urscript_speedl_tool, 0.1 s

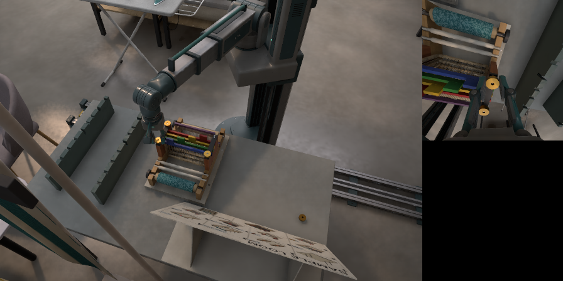R -211 929 686, 0 100 0, -100 0 3, 25. Base. Camera 1109, -1 81 59, 100 1 0

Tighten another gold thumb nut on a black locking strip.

speedl(in_tool([0.000, 0.000, 0.000, 0.00, 0.00, 0.24]), a=5)
rq_move(255)
set_base([0.000, 0.000, 0.00])
